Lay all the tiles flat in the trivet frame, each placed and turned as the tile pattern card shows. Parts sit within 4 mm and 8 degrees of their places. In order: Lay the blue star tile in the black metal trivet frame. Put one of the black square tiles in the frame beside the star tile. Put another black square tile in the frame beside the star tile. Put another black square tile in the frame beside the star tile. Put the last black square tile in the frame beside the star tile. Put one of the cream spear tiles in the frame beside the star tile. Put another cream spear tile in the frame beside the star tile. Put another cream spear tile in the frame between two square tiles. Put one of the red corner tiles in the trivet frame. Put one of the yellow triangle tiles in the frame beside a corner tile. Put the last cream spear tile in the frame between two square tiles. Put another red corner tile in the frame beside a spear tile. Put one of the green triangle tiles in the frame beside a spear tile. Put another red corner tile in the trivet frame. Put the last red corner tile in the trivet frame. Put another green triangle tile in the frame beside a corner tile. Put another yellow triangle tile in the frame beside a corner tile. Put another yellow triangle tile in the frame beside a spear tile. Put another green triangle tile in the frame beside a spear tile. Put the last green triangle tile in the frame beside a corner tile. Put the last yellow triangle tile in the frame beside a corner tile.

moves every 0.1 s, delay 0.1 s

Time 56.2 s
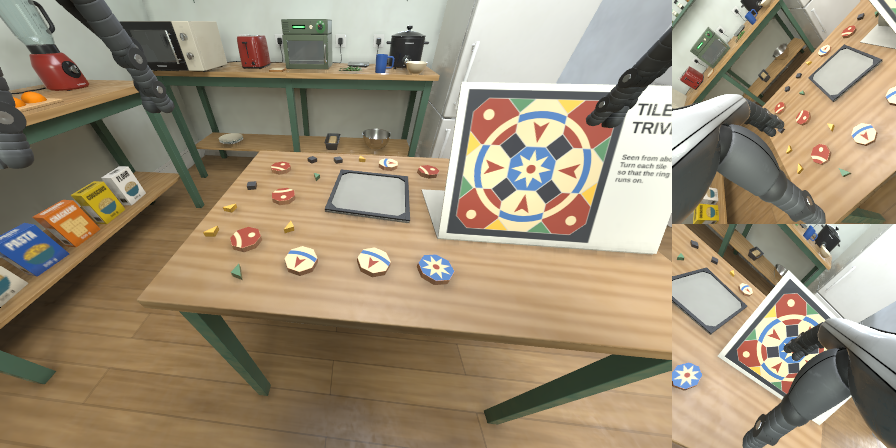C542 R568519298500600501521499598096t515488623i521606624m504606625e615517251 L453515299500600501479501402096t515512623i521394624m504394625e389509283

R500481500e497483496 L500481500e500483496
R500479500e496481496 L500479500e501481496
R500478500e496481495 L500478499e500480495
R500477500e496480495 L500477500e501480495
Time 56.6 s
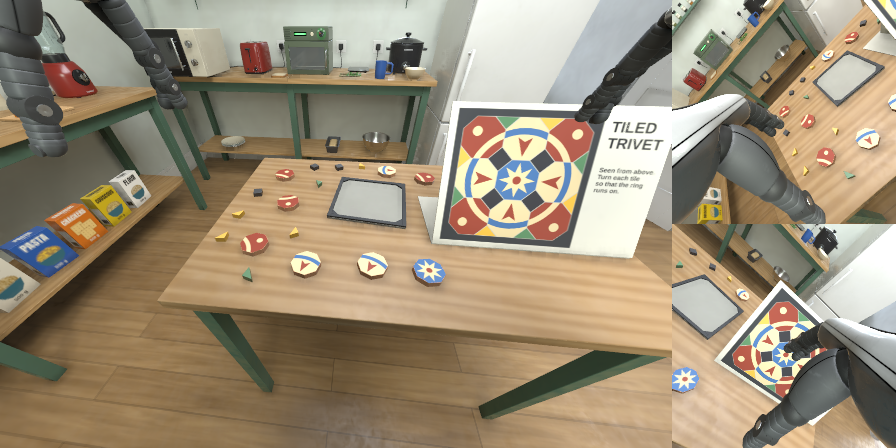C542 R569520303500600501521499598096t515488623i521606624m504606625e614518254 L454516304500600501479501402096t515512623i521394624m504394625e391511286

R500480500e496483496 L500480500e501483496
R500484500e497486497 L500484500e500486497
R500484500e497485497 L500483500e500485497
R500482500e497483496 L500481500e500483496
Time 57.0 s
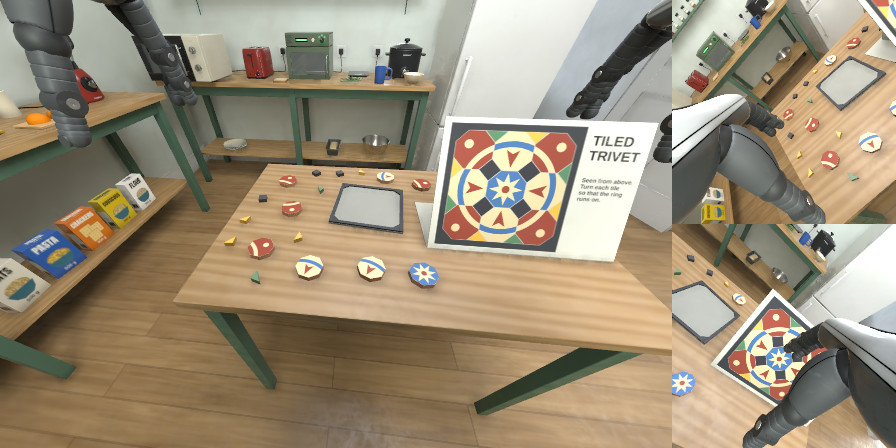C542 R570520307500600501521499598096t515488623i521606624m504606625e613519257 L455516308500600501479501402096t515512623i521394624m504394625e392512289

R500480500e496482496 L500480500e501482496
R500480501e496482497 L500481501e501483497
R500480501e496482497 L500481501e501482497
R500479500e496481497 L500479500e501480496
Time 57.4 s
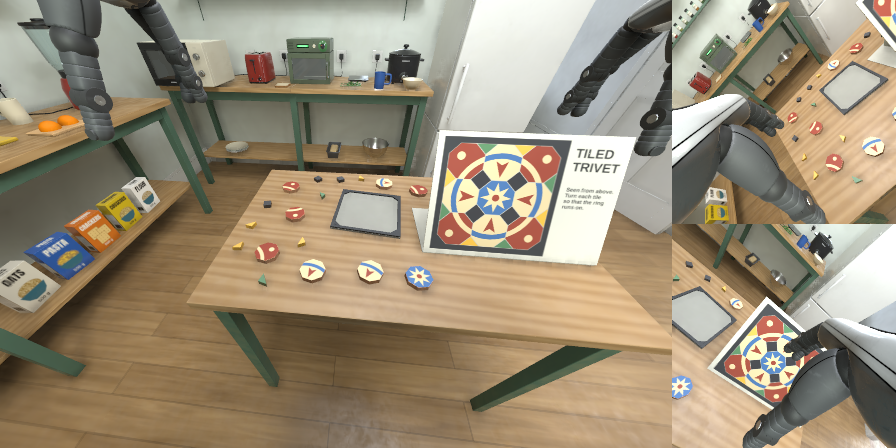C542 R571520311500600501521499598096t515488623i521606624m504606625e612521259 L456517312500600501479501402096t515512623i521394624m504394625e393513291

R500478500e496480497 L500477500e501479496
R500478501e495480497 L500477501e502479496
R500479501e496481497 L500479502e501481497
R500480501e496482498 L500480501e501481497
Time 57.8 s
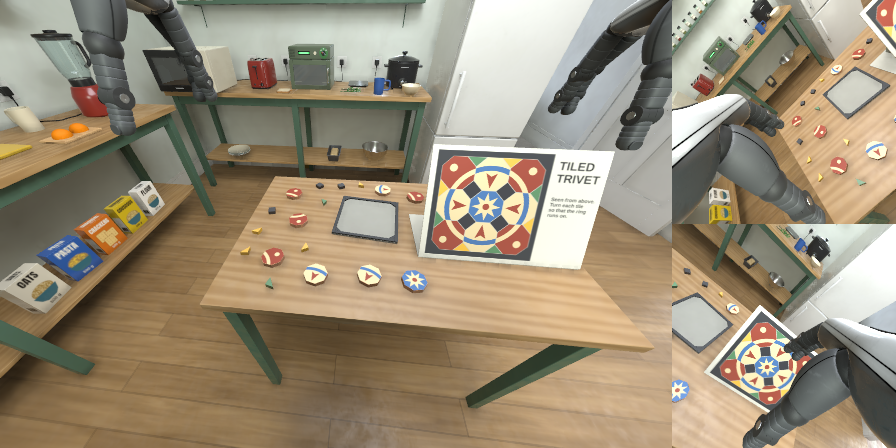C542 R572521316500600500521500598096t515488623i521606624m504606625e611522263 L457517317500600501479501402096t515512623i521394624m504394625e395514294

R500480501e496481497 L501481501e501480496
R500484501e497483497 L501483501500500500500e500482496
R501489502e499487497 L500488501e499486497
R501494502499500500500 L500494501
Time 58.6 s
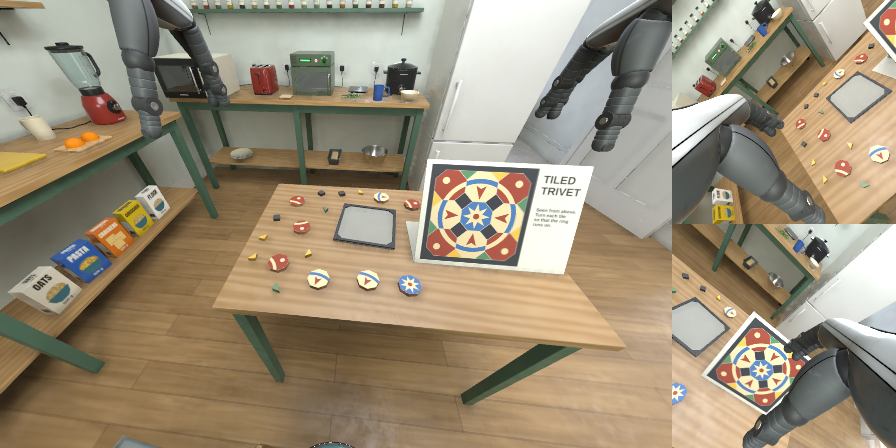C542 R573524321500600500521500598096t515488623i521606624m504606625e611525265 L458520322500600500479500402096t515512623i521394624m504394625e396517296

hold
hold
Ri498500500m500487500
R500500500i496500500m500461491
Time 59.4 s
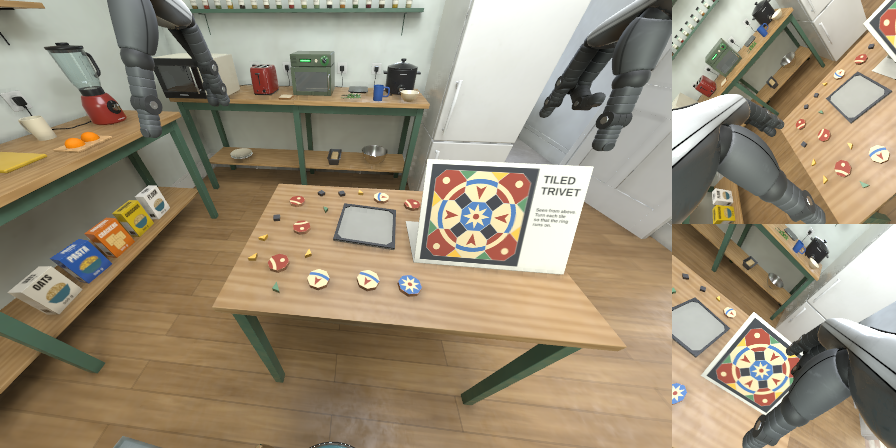C542 R573524321500600500521500598071t515488623i516604624m506544581e611525265 L458519321500600500479500402096t515512623i521394624m504394625e396517296

hold
hold
R497511501501497500500t500504501i500496501e506504495
R494524503501493500500t500510501i500490501e512509490
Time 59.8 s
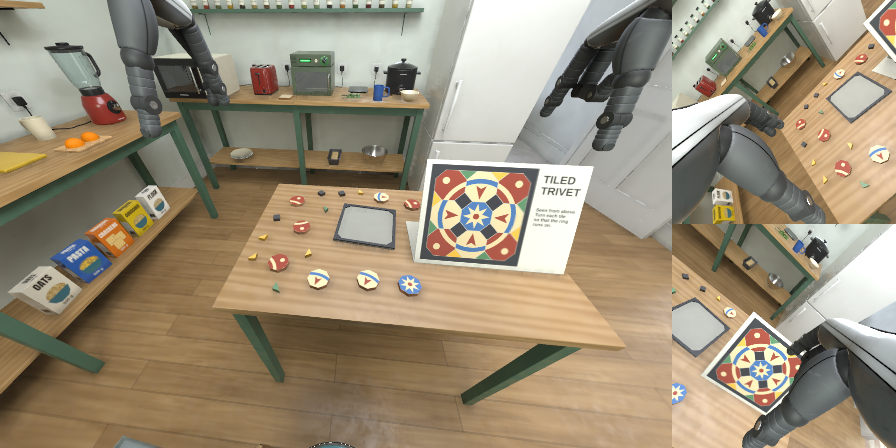C542 R573524321500600500520500598072t515488623i516605624m506544575e611525265 L458519321500600500479500402096t515512623i521394624m504394625e396517296

R492539505500488500500t500512501i500488501e516513486
R490550506500485500500t500506501i500495501e515522488
R488557508500483500500t500510501i500490501m500500498e513531491
R487560509500482501500t500502500i500497500m500500499
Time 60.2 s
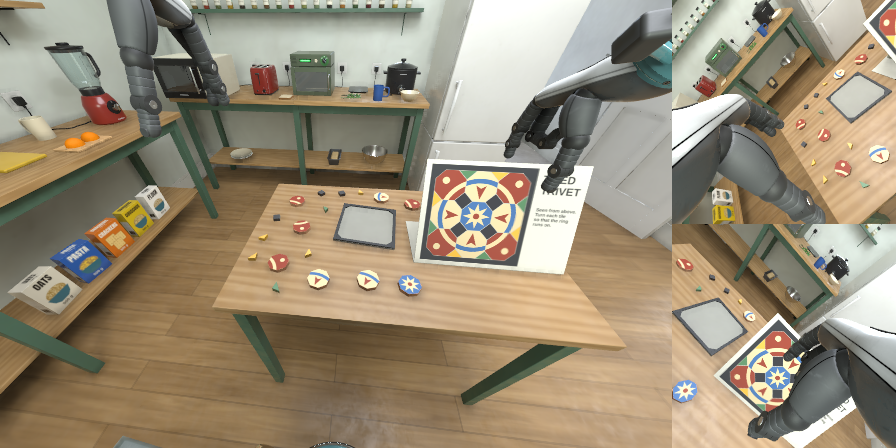C542 R568545323501600501499499600053t515501625i516592626m506544574e617534260 L458519321500600500479500402096t515512623i521394624m504394625e396517297

R487561508500482501500t500502499i500498499
R487560508500482500500t500501499i500500499m500500501
R487560508500482500500t500509500i500490500m500500499
R487560508500482500500t500501500i499500500m500500501
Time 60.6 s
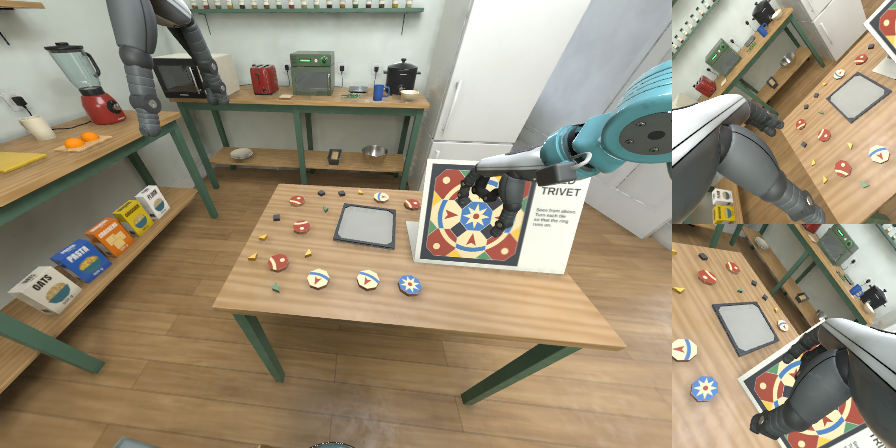C542 R562571327501600500472500596045t515505624i516587625m506544574e619549258 L458519321500600500479500402096t515512623i521394624m504394625e396516297

R487561509500483500500
R486562509500483501500i500505500m500500501
R486562510500482501500
R487560510500482500500
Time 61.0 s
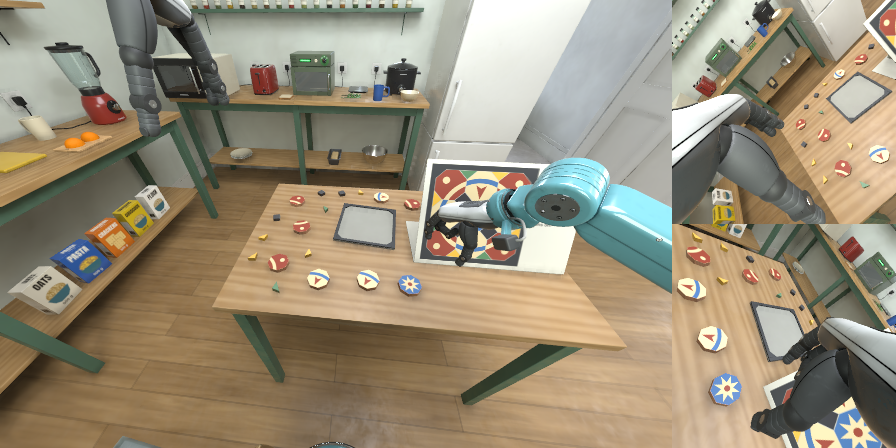C542 R557597331500600500448500586047t516504624i515589625m506544575e617561257 L458519321500600500479500402096t515512623i521394624m504394625e396516296

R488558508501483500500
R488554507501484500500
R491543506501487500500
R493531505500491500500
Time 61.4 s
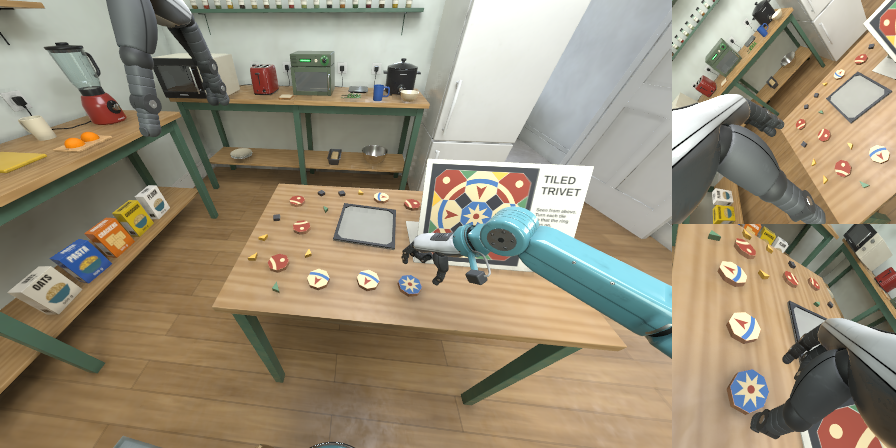C542 R552619334500600500430500571047t516504624i515589625m506544575e611571260 L458519321500600500479500402096t515512623i521394624m504394625e396516296

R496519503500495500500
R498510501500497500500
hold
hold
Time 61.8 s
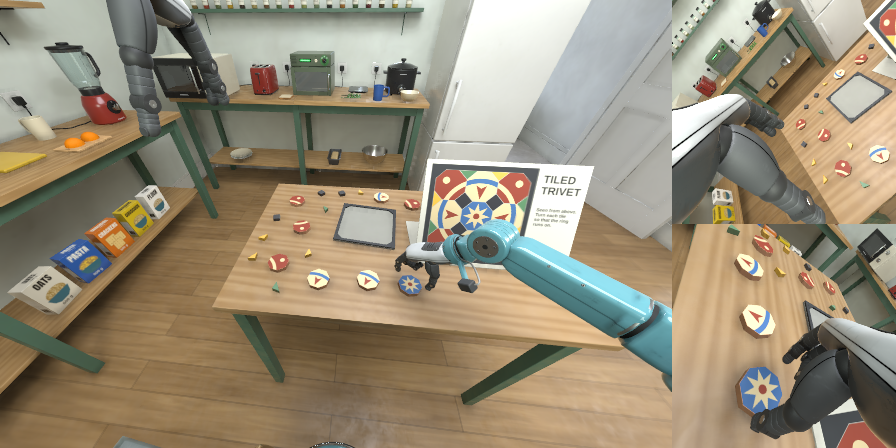C542 R551625335500600500426500567047t516504624i515589625m506544575e609573261 L458519321500600500479500402096t515512623i521394624m504394625e396516296

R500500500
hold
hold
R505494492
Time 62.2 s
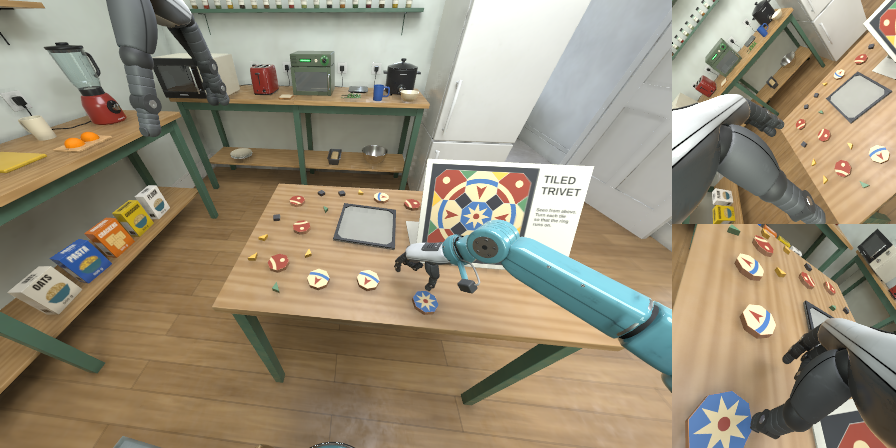C542 R551625335500600500426500567047t516504624i515589625m506544575e609574261 L458519321500600500479500402096t515512623i521394624m504394625e396516296

R509490484
R511495480
R510503481
R507506486
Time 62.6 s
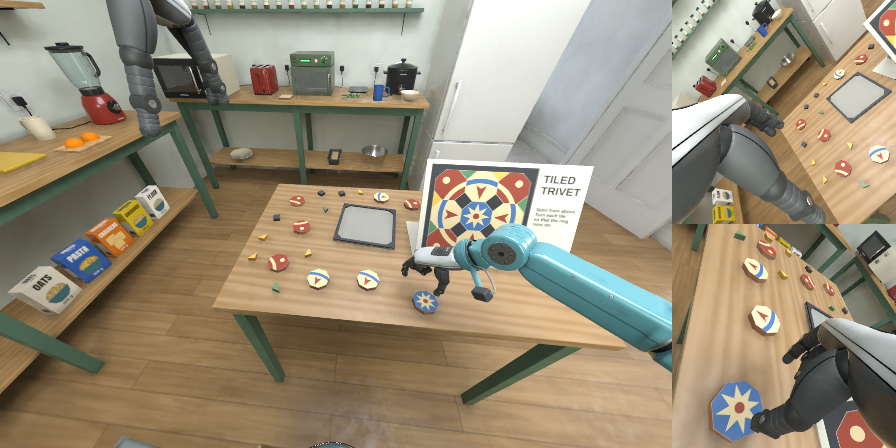C542 R555623328500600500426500568047t516504624i515589625m506544575e614572254 L458519321500600500479500402096t515512623i521394624m504394625e396516297

R504506492500501500500
hold
R500502499500500500500
hold
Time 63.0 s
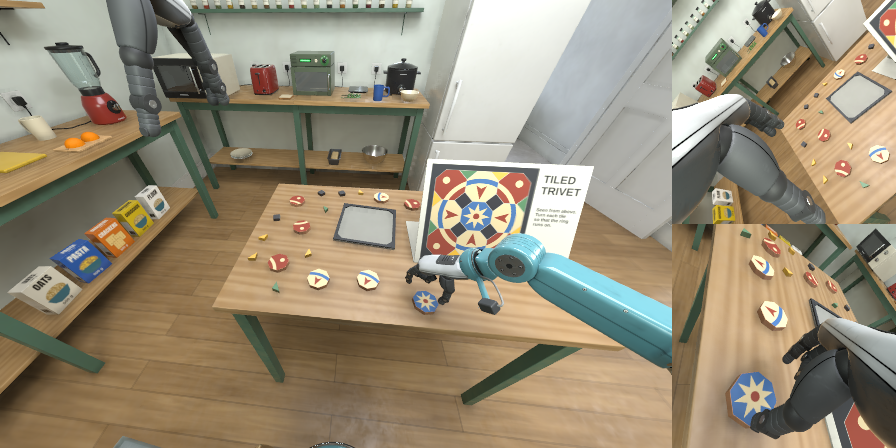C542 R556625326500600501427500568047t516504624i515589625m506544575e616573252 L458519321500600500479500402096t515512623i521394624m504394625e396516296

hold
R503504494
R506508489
R505512492
R502514497e500501498
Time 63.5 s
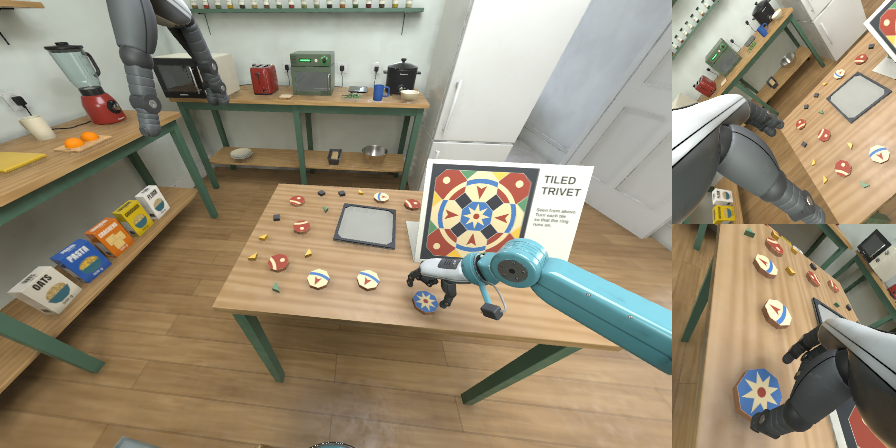C542 R557627323500600501427500568047t516504624i515589625m506544575e617574249 L458519321500600500479500402096t515512623i521394624m504394625e396516297

R500512500
R500508501t500503500i500498500
R499506500t500505500i500495500
R500503500
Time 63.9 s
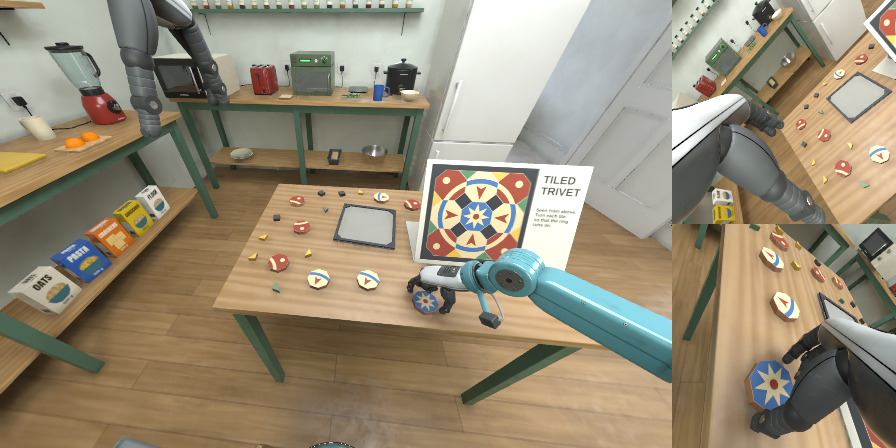C542 R557632323500600500427500568045t516506624i515588625m506544575e616574249 L458519321500600500479500402096t515512623i521394624m504394625e396517297

R500501500t500505500i500495500
Rt500504500i500495500
Rt500504500i500495500
Rt500499500i500499500
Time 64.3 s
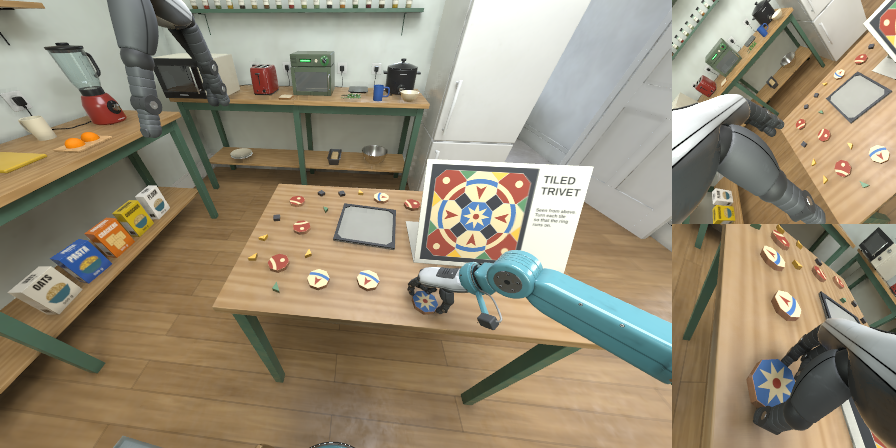C542 R557633323500600501427500568038t515510624i515582626m506544574e616575249 L458519321500600500479500402096t515512623i521394624m504394625e396517296

Rt500503500i500497500m500500499
Rt500507500i500493500m500500497
Rt500511499i500490499
Ri501490499m500500497
R500497500t500511499i501489499m500500497
R500493500m500500497
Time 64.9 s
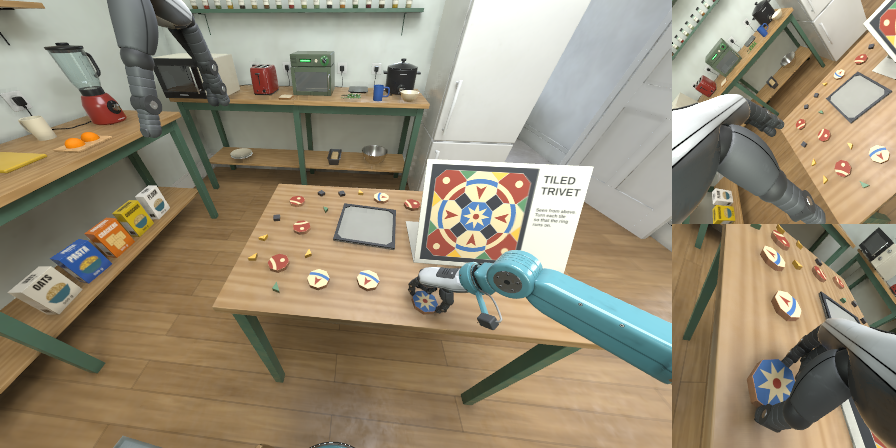C542 R557633323500600500427500568036t515512624i515581625m506544571e616574249 L458519321500600500479500402096t515512623i521394624m504394625e396517296

R500486500m500500497
R500481501500499500500t501511499m500500497
R497482504500493500500
R492487508499487500500m500500497
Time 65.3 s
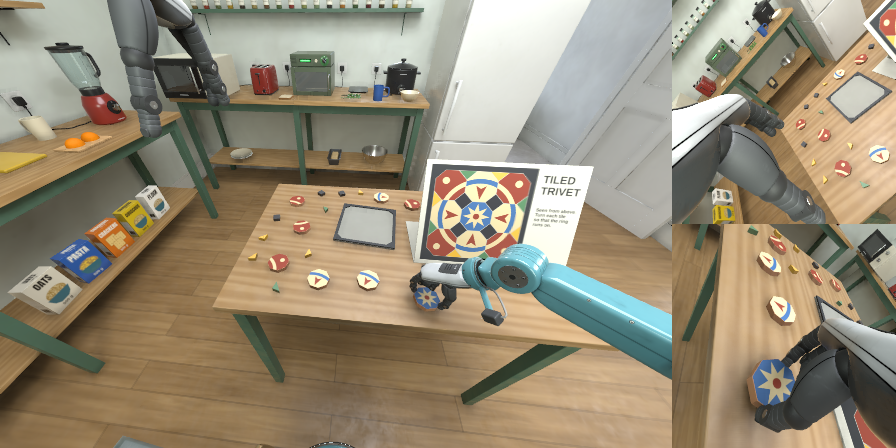C542 R557626323500600501426500567035t515512624i515581625m506544567e617572251 L458519321500600500479500402096t515512623i521394624m504394625e396517297

R487490513499479500500
R484491517500473500500m500500497
R482493519500471500500
R482495518500471500500
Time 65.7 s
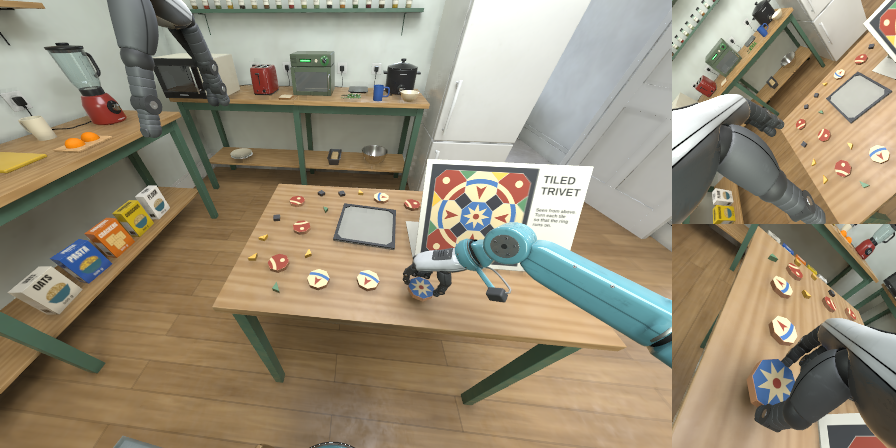C542 R552622329500600500408500539035t515512624i515581625m506544564e608571262 L458519321500600500479500402096t515512623i521394624m504394625e396517296

R485498514500476500500m500501499
R489501510501483500500
R494502506501490500500
R497502504500494500500
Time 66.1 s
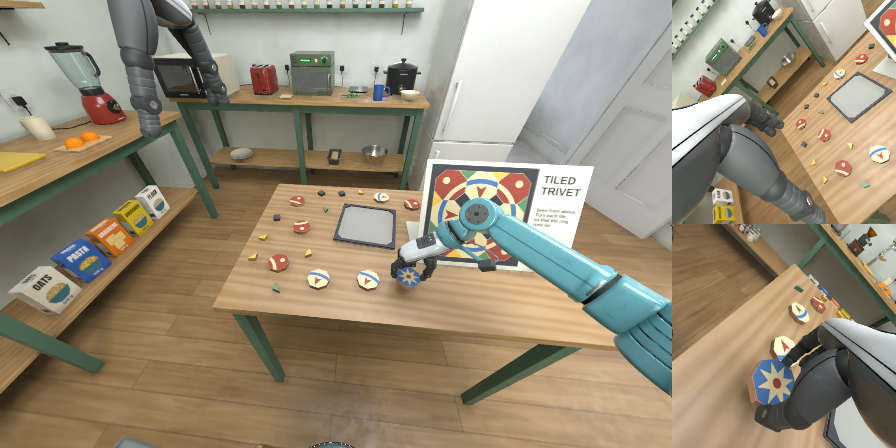C542 R546622335500600500400500509036t515512624i515581625m506545563e599571271 L458519321500600500479500402096t515512623i521394624m504394625e396517296

hold
hold
hold
hold
B501504500
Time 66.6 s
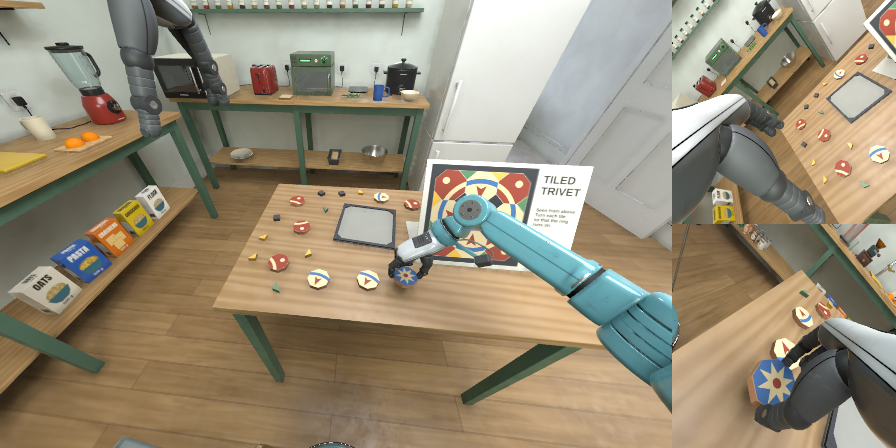C542 R545622335500600500400500505036t515512624i515581625m506545562e597571273 L458519321500600500479500402096t515512623i521394624m504394625e396517297

B502511500
B503519501
B504527501
R499500500 B506534501
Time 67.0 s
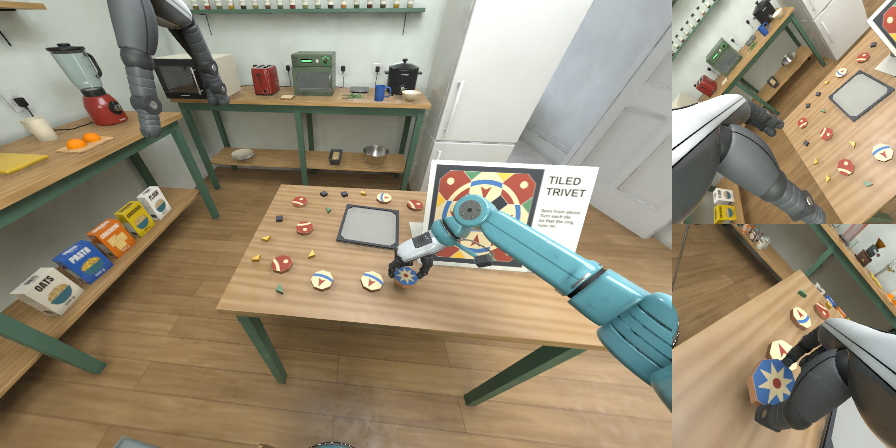C542 R545622335500600500400500505036t515512624i515581625m506545562e595571273 L458519321500600500479500402096t515512623i521394624m504394625e394517297

B507541501
B508547501
B509552501
B510556502
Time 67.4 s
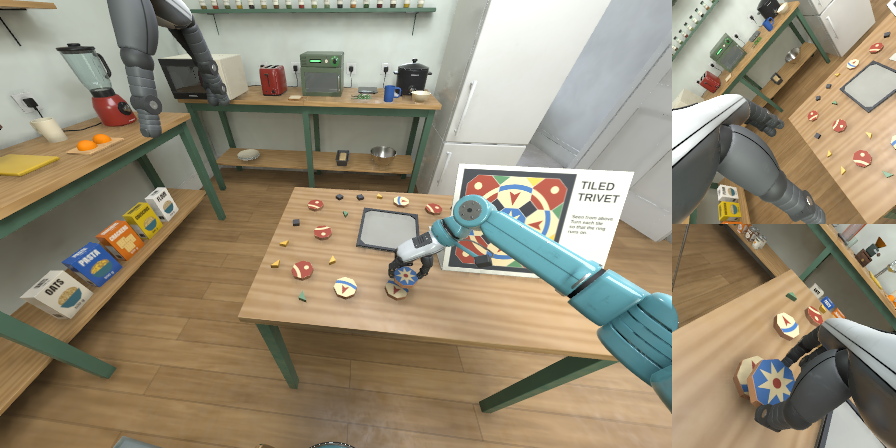C542 R546623335500600500400500505036t515512624i515581625m506545562e594571274 L458519321500600500479500402096t515512623i521394624m504394625e393517298

B511561502
B511564502
B511566501
B511567501
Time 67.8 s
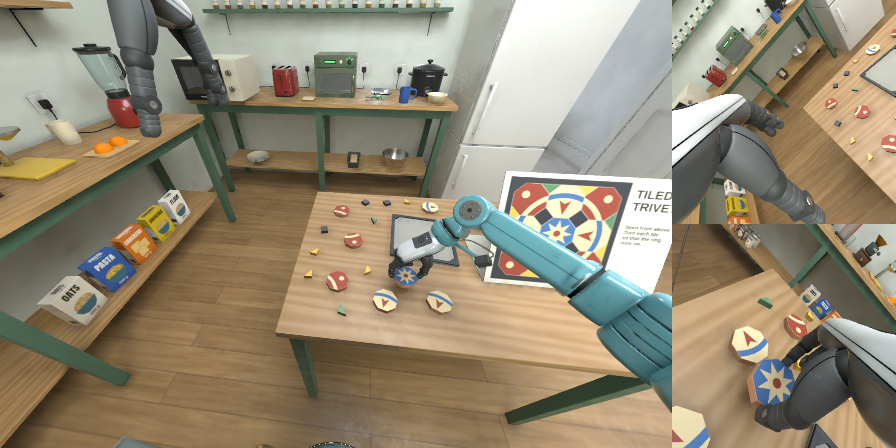C542 R546623335500600500400500505036t515512624i515581625m506545562e594571274 L458519321500600500479500402096t515512623i521394624m504394625e392517298

B512568502
B512568502
B511567502
B511565502
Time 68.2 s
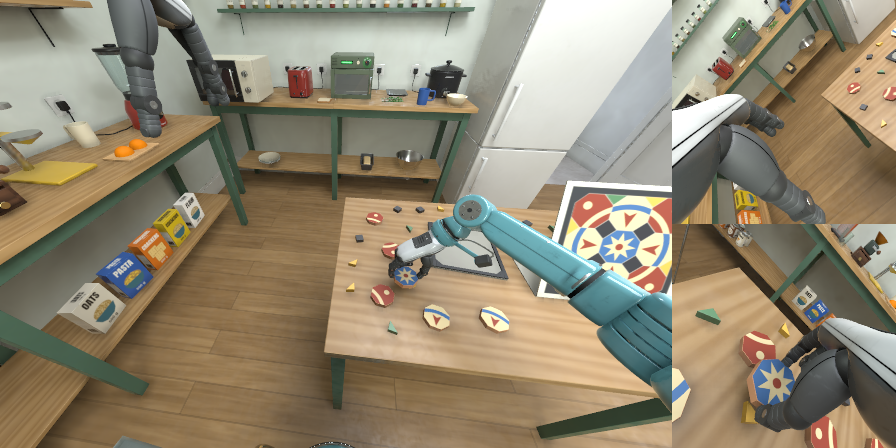C542 R546623335500600500400500505036t515512624i515581625m506545562e594571274 L458519321500600500479500402096t515512623i521394624m504394625e392517298

B511561502
B510557501
B509553501
B508548501
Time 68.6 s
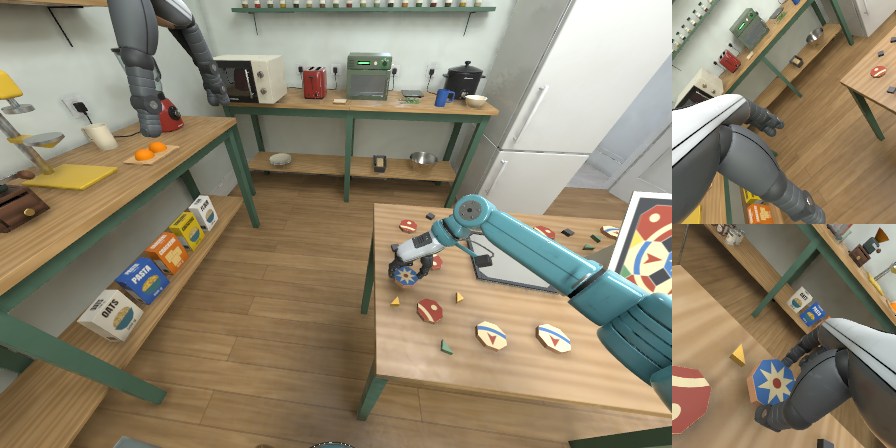C542 R546623335500600500400500505036t515512624i515581625m506545562e595571273 L458519321500600500479500402096t515512623i521394624m504394625e393517297

B507542502
B506535501
B505528501
B503520500
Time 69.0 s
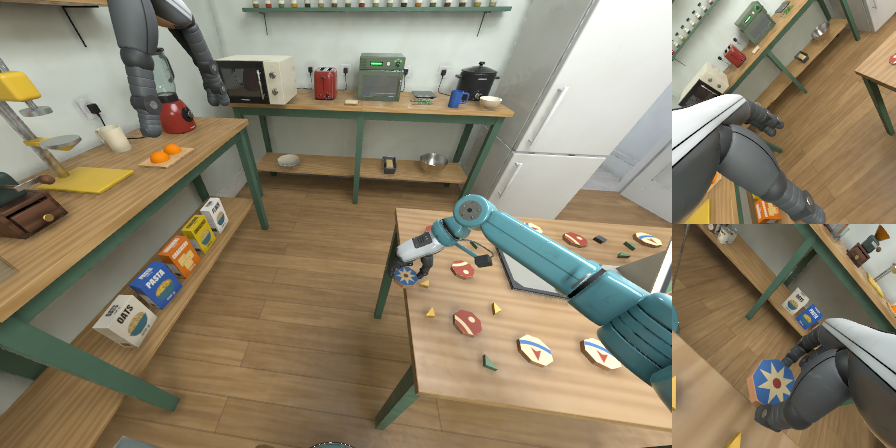C542 R546623335500600500400500505036t515512624i515581625m506545562e596571273 L458519321500600500479500402096t515512623i521394624m504394625e395517297

B502513500
hold
B502502499
B505504496
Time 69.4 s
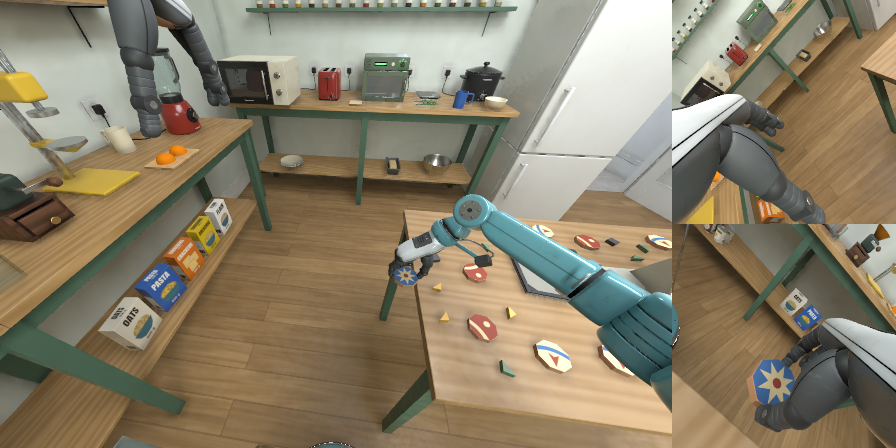C542 R546622335500600500400500505036t515512624i515581625m506545562e598571272 L458519321500600500479500402096t515512623i521394624m504394625e396517297

B509508493
B513512489
B517515486
B521518483
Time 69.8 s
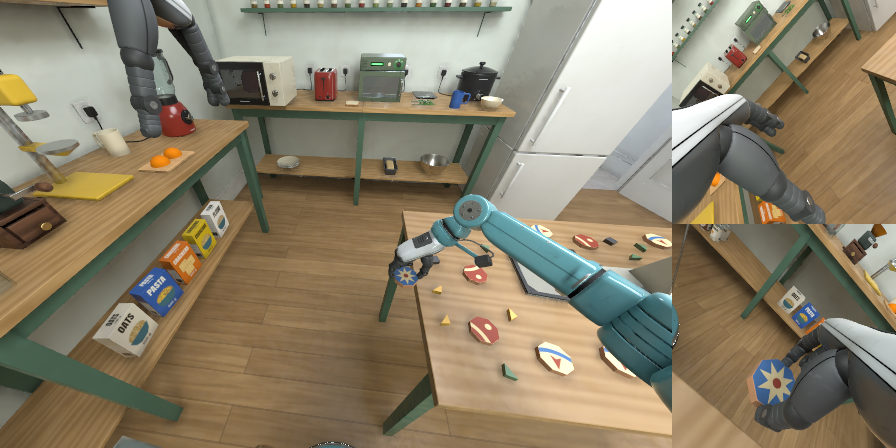C542 R546622335500600500400500505036t515512624i515581625m506545562e597571273 L458519321500600500479500402096t515512623i521394624m504394625e396517298

B525521480
B528524477
B531527474
B535529472
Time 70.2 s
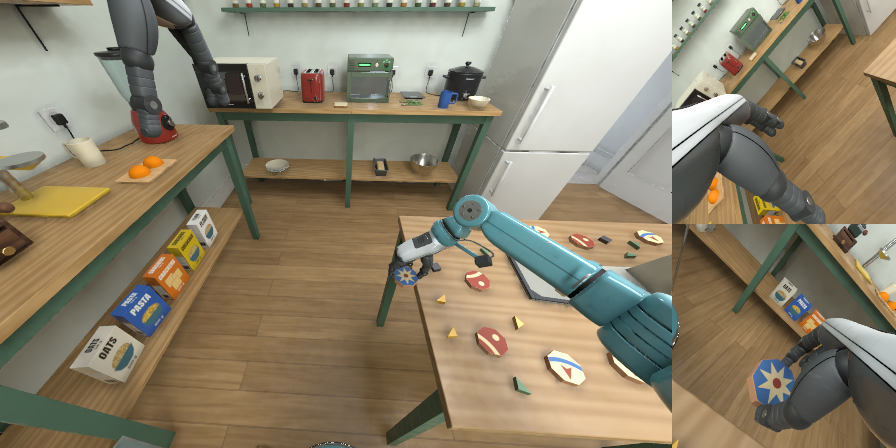C542 R546623335500600500400500505036t515512624i515581625m506545562e597571273 L458519321500600500479500402096t515512623i521394624m504394625e395517300

B538532469
B541534467
B543536465
B546537463
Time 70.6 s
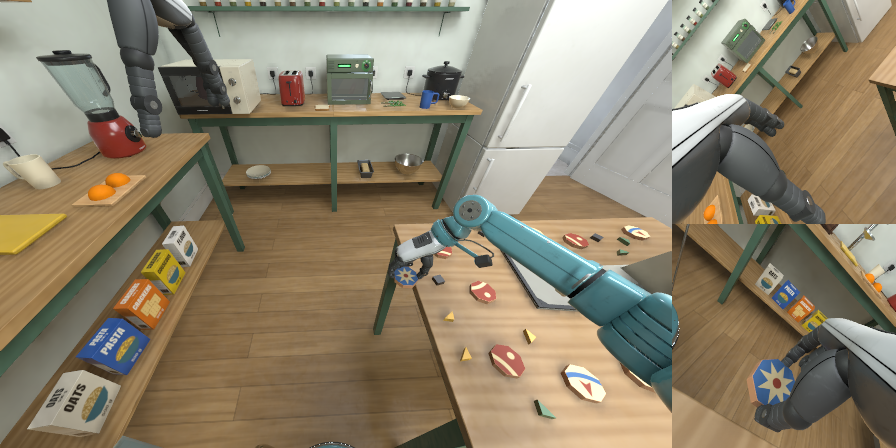C542 R546622335500600500400500505036t515512624i515581625m506545562e597571274 L458519321500600500479500402096t515512623i521394624m504394625e395517301

B548539461
B550541459
B552543458
B553544457
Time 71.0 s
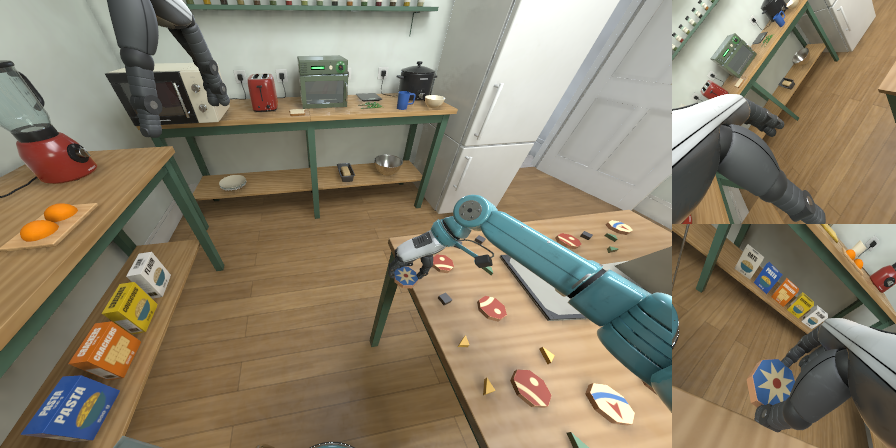C542 R546622335500600500400500505036t515512624i515581625m506545562e597571272 L458519321500600500479500402096t515512623i521394624m504394625e396517297

B554544456
B556545456
B556545455
B556545454
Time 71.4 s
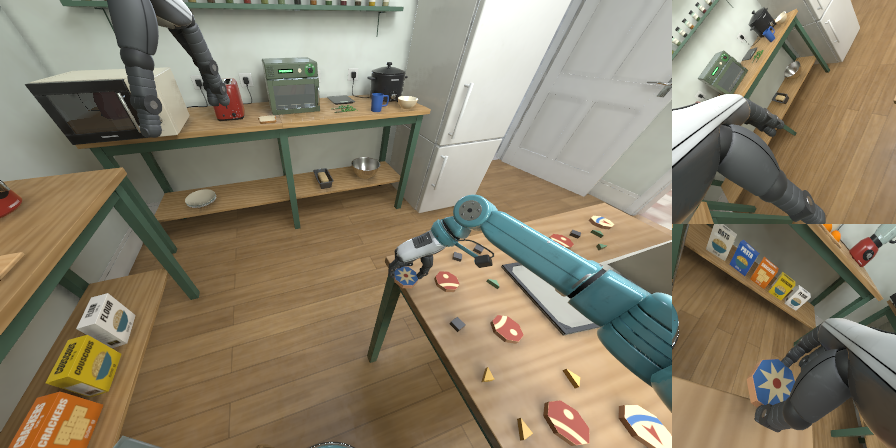C542 R546622335500600500400500505036t515512624i515581625m506545562e597571274 L458519321500600500479500402096t515512623i521394624m504394625e395517302

B556546454
B556546455
B556545456
B555544456
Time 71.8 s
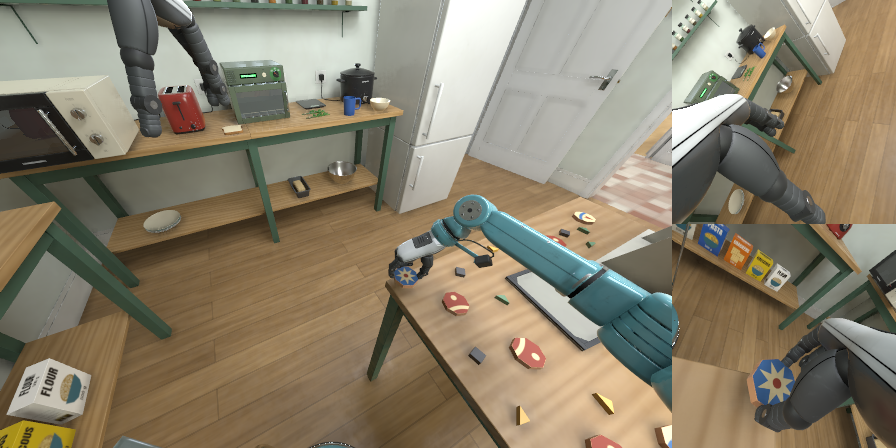C542 R546622335500600500400500505036t515512624i515581625m506545562e597571274 L458519321500600500479500402096t515512623i521394624m504394625e396517302

B553543457
B552542458
B550541460
B548540461
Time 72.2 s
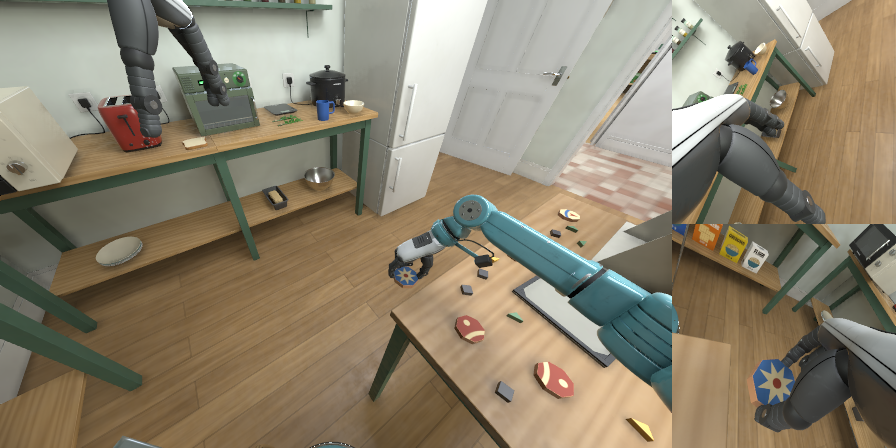C542 R546622335500600500400500505036t515512624i515581625m506545562e597571274 L458519321500600500479500402096t515512623i521394624m504394625e395517301

B546538463
B543536464
B541534467
B538531469
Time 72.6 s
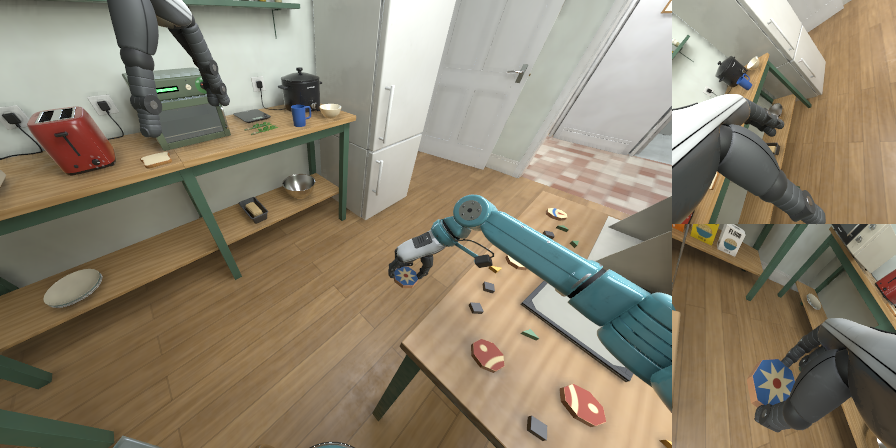C542 R546623335500600500400500505036t515512624i515581625m506545562e597571274 L458519321500600500479500402096t515512623i521394624m504394625e395517300

B535529472
B531527474
B528524477
B524520480
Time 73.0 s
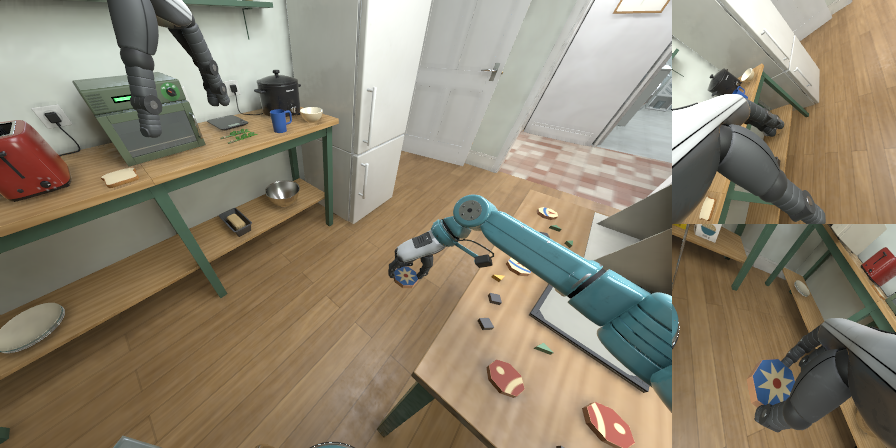C542 R546623335500600500400500505036t515512624i515581625m506545562e597571273 L458519321500600500479500402096t515512623i521394624m504394625e396517299

B521517483
B517515486
B513512489
B509508492
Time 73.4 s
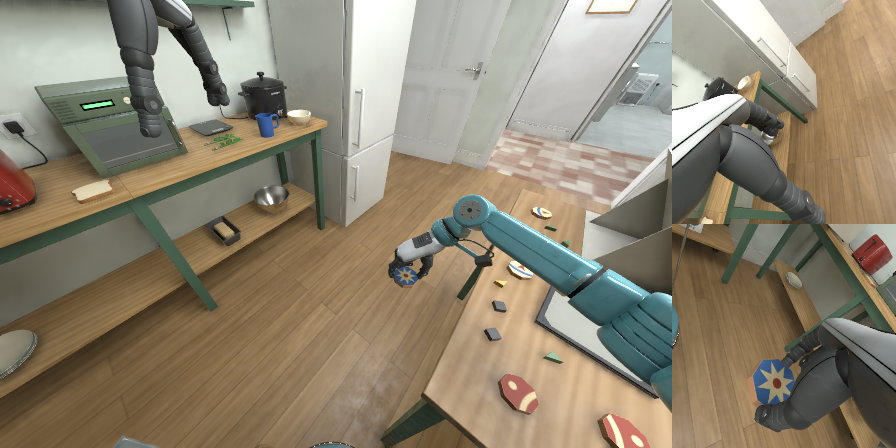C542 R546623335500600500400500505036t515512624i515581625m506545562e597571272 L458519321500600500479500402096t515512623i521394624m504394625e396517297

B505504496
B502502498
B502503495
B504506489
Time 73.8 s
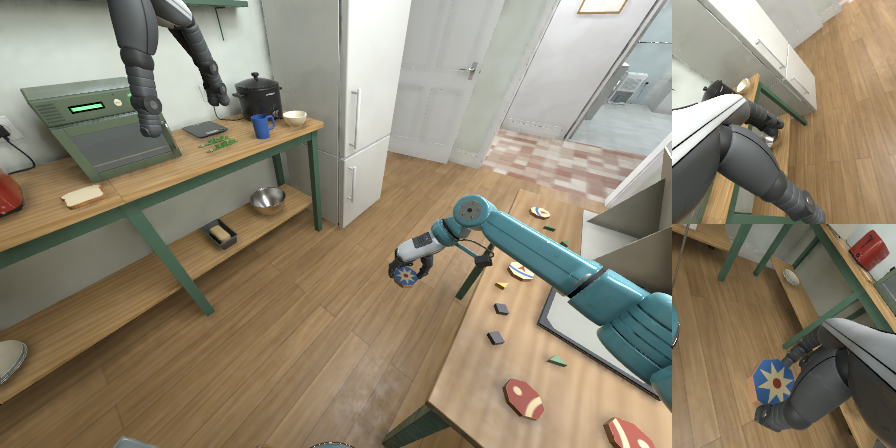C542 R546623335500600500400500505036t515512624i515581625m506545562e597571272 L458519321500600500479500402096t515512623i521394624m504394625e396517297

B506509483
B509513476
B512517470
B514520464
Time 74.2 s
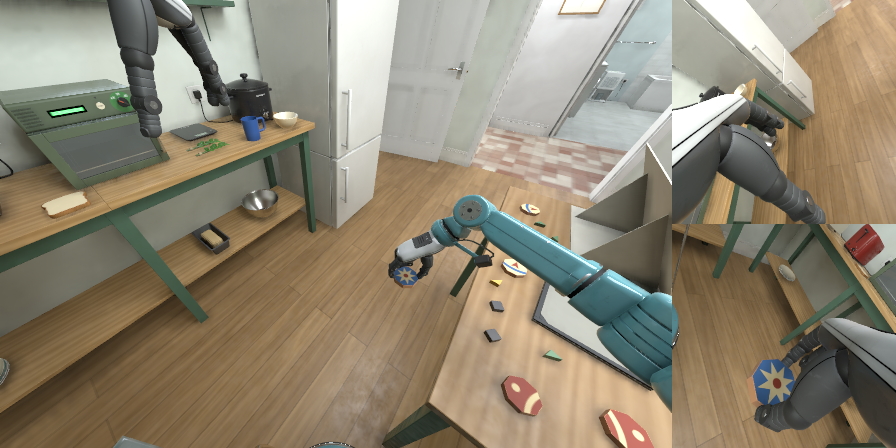C542 R546623335500600500400500505036t515512624i515581625m506545562e597571273 L458519321500600500479500402096t515512623i521394624m504394625e396517297

B516522458
B519525452
B521528446
B522530442
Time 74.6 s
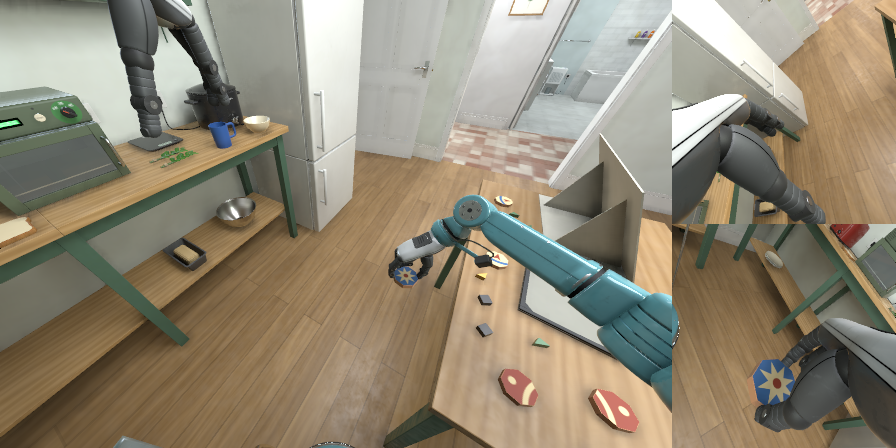C542 R546622335500600500400500505036t515512624i515581625m506545562e597571272 L458519321500600500479500402096t515512623i521394624m504394625e396517300

B524532438
B526535433
B528537429
B529538426
